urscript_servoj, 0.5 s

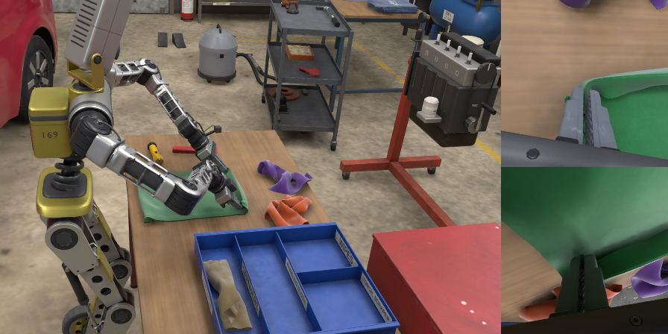R joints 62 29 -93 97 24 -60 -89, 522 -62 25, 62 14 -77, 2 98 19, 3. L joints 75 51 -112 104 22 -40 79, 520 201 26, 65 -16 -74, -24 -97 0, 5. Torso joints 433. Base. Camera 96 -1705 1130, 24 84 -49, 97 -23 7
servoj([1.0800, 0.5105, -1.6200, 1.6929, 0.4255, -1.0547, -1.5525]) # right
rq_move(249) # right
servoj([1.3175, 0.8826, -1.9566, 1.8118, 0.3848, -0.6956, 1.3830]) # left
rq_move(243) # left
set_torso([0.433])
set_base([0.000, 0.000, 0.0000])

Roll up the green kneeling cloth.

servoj([1.0492, 0.5255, -1.6328, 1.7528, 0.3191, -1.0899, -1.4940]) # right
rq_move(255) # right
servoj([1.3122, 0.9135, -1.9453, 1.8588, 0.3530, -0.7154, 1.3951]) # left
rq_move(239) # left
set_base([0.000, 0.000, 0.0002])
